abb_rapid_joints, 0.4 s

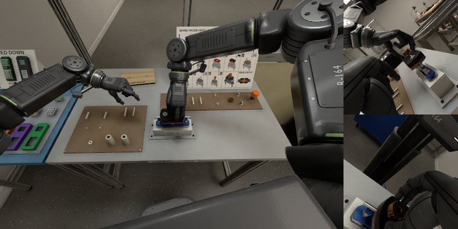R joints 112 30 -124 95 144 -80 -117, 418 -115 134, 0 1 -100, -95 31 1, 33, tips 13 16 104, 20 62 105, 5 62 106, -8 34 55, -18 33 50. L joints 78 34 -85 71 144 -73 -87, 518 61 133, -15 -40 -90, 32 84 -43, 46, tips 12 1 103, 13 -79 103, 5 -36 62, -8 -33 55, -18 -32 50. Torso joints 739. Base. Head -13 53. Camera 127 -17 534, 58 -14 -80, -23 -97 0
T_ROB_R: MoveAbsJ [111.7,30.0,-124.4,95.3,144.3,-79.9,-117.3], vmax, fine, tool0;
T_ROB_R: g_MoveTo 33.1;
T_ROB_R: Set_thumb [13.1,16.2,104.5];
T_ROB_R: Set_index [19.9,61.7,105.0];
T_ROB_R: Set_middle [4.7,62.1,105.6];
T_ROB_R: Set_ring [-8.2,34.1,55.0];
T_ROB_R: Set_little [-18.1,33.2,49.6];
T_ROB_L: MoveAbsJ [78.4,34.4,-85.2,71.3,144.0,-73.5,-86.9], vmax, fine, tool0;
T_ROB_L: g_MoveTo 45.8;
T_ROB_L: Set_thumb [12.2,0.5,102.7];
T_ROB_L: Set_index [13.0,-79.5,103.3];
T_ROB_L: Set_middle [5.5,-36.1,61.9];
T_ROB_L: Set_ring [-8.4,-33.3,55.0];
T_ROB_L: Set_little [-18.0,-32.4,49.7];
Set_torso [739.4];
Set_base [0.0,0.0,0.0];
Set_head [-13.1,53.3];

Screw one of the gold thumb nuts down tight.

T_ROB_R: MoveAbsJ [118.9,21.4,-135.5,93.3,151.1,-80.5,-132.2], vmax, fine, tool0;
T_ROB_R: Set_thumb [13.2,16.1,104.5];
T_ROB_R: Set_index [19.9,62.0,105.0];
T_ROB_R: Set_ring [-8.3,34.4,54.9];
T_ROB_R: Set_little [-18.0,33.2,49.7];
T_ROB_L: MoveAbsJ [78.4,34.4,-85.2,71.3,144.1,-73.5,-86.9], vmax, fine, tool0;
T_ROB_L: g_MoveTo 45.6;
T_ROB_L: Set_thumb [12.0,0.7,102.5];
T_ROB_L: Set_index [13.1,-78.9,103.3];
T_ROB_L: Set_middle [5.5,-36.2,62.0];
T_ROB_L: Set_ring [-8.4,-33.4,54.4];
T_ROB_L: Set_little [-17.7,-32.3,49.7];
Set_head [-13.0,53.3];
